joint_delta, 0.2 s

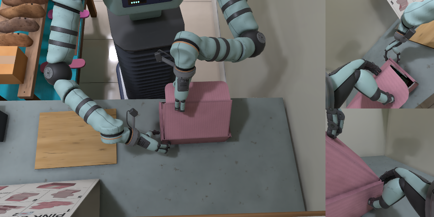R joints 54 36 -42 76 108 -54 20, 568 -38 61, -27 62 -74, 86 50 10, 44, tips 13 12 104, 18 68 105, 3 68 105. L joints 74 31 -44 110 103 -137 118, 469 29 190, -14 2 -99, -98 14 14, 63, tips 12 -1 104, 18 -76 105, 4 -77 106. Torso joints 263. Base. Camera 771 -115 981, -32 10 -94, 20 98 4

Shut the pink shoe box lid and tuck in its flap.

R500499500498502499498499t500500500i500499500m500500500 L428482508573334514474499t500499500i500500500m500500500 B500500500
